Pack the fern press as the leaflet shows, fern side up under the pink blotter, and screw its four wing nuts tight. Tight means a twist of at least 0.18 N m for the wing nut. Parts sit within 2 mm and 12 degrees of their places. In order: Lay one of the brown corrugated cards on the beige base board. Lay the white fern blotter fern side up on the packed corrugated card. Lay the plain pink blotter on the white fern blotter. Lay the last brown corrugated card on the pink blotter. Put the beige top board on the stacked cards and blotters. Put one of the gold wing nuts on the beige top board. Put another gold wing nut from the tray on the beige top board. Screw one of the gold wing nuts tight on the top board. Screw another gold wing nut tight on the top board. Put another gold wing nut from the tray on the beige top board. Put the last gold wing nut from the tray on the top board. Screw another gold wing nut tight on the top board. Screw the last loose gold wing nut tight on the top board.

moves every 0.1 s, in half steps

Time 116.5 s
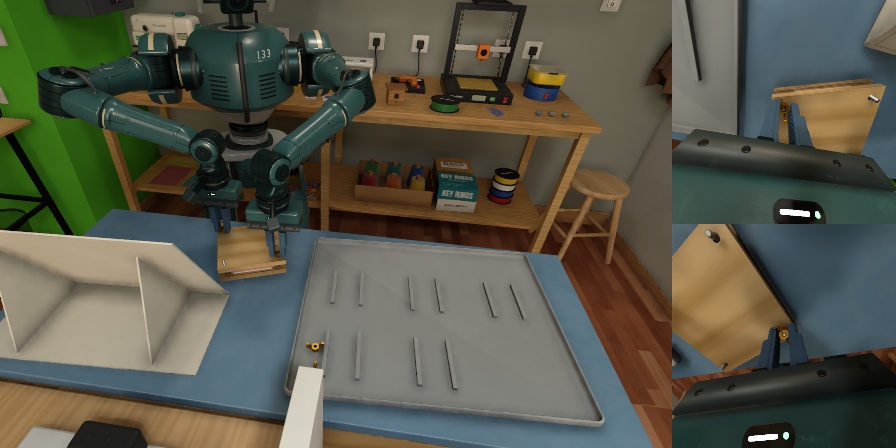C536 R436642441500600500402500521013e365563448 L472641417500600500402500521013e514567476

R502500499501626498500 L500502500502626499500
R502500499501624498500 L500502500502624501500
R502500499501626498500 L500502500502626501500
R502500499499618498539e502492501 L500502500500616500539
L500500500500564500500
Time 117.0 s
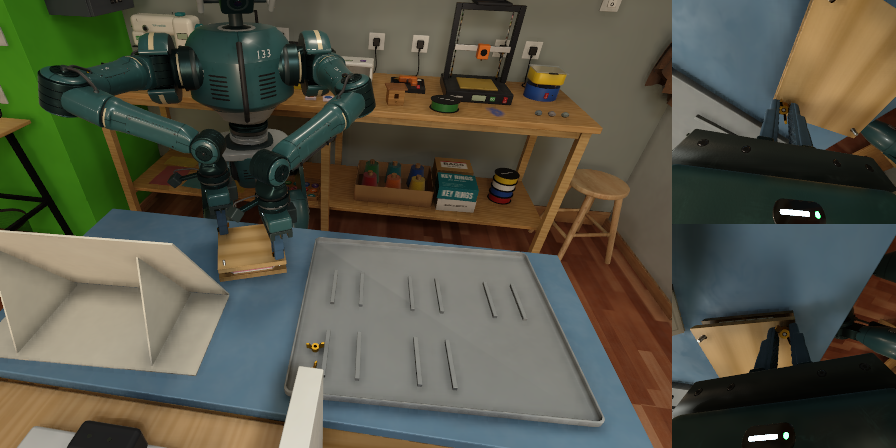C536 R437642441500600500470500595021e366562448 L472641417500600500470500595018e514570476

R501498498500504500500 L500498500500504500500
R498498499500442500500 L500496500500442500500
R498498499500404500500 L500496500500404500500
R500498500499384502500 L500498500500384500500
R500498500499380502500 L500500500498380499500
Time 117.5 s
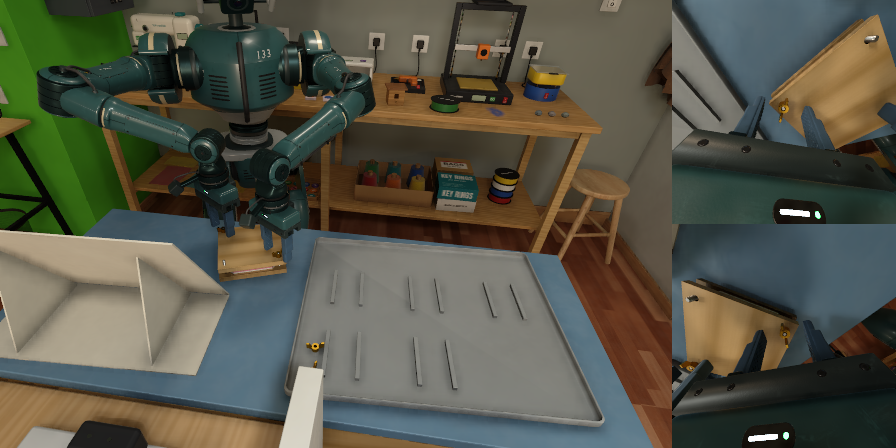C536 R437641441500600500418500557052e365562448 L472640417500600500417500556052e514569476

R500500500499376502500 L500500500498376499500e499486502
R500502500499376502500 L500500500498376499500
R500500500499378502500e500498500 L500500500500378500500
R500500500499376502500 L501500498500378500500
R500500500499378502500 L501498498498378499500
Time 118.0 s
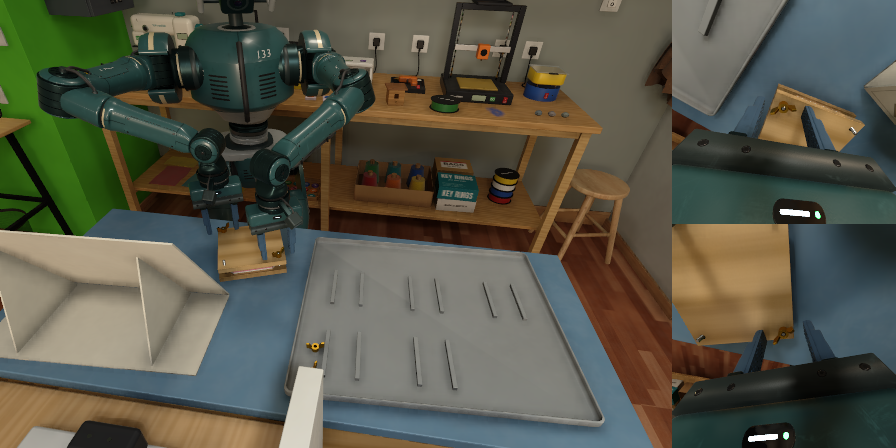C536 R436641441500600500408500462052e365563448 L472640417500600500407500462052e513567476

R500502500499378502500 L500500500498378499500
R500502500499380502500e500498500 L500502500500378500500
R500502500499378502500 L502502501500378500500
R500500500499378502500 L500502500498380499500
R500502500499386502500 L500502500498386499500
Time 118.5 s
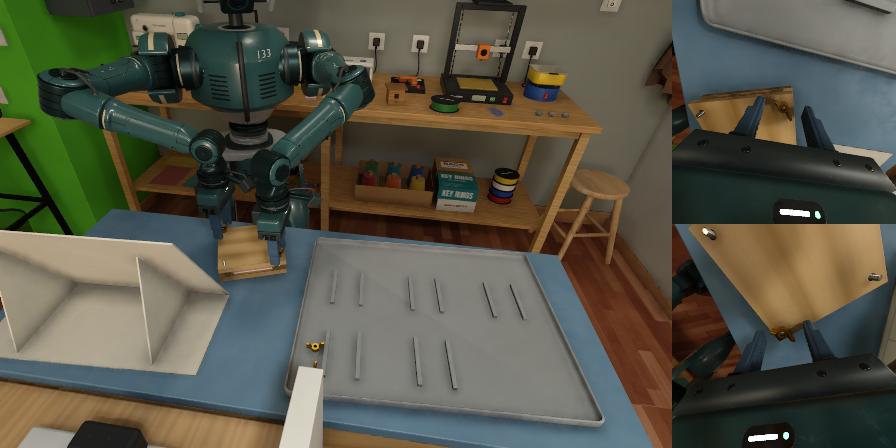C536 R437642441500600500491500400052e365563448 L472640417500600500490500400052e513565476

R500502500500426500500 L500502500500426500500
R500502500500470500500 L500500500500470500500
hold
hold
R500500500500500500460 L499500502500500500460
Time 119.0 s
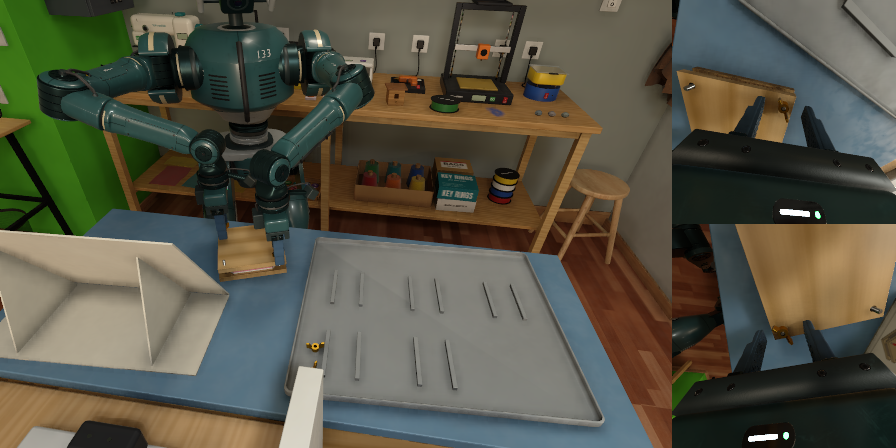C536 R436642441500600500524500403051e365564448 L472641417501600500524500403052e512564476

R500500500500500500460 L499500502500500500460
R500500500500500500465 L500500500500500500461
hold
hold
hold
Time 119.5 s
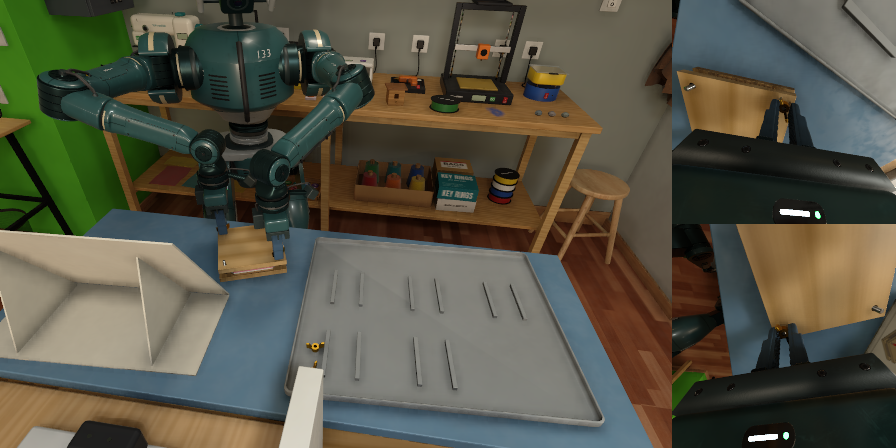C536 R436642441500600500524500403013e365564448 L472641417501600500524500403013e513564476

hold
hold
R500500500500510500500 L500500500499508502500
R500500500500550500500 L500500500502550501500
R501500498501594498500e502494501 L500500500502596501500e500502500
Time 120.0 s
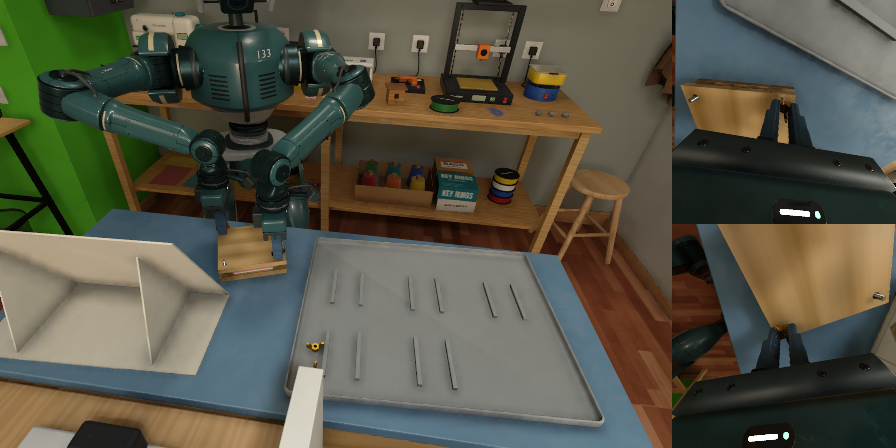C536 R436642441500600500501500400013e365564448 L472641417500600500501500400013e513565476

R501500498501620498500 L500500500500622500500
R501500498501626498500 L500502500500624500500
R500500500501628498500 L500502500500626500500
R500500500499628498500e502494501 L500502500502628501500
R500500500500624500500 L498502499502626501500
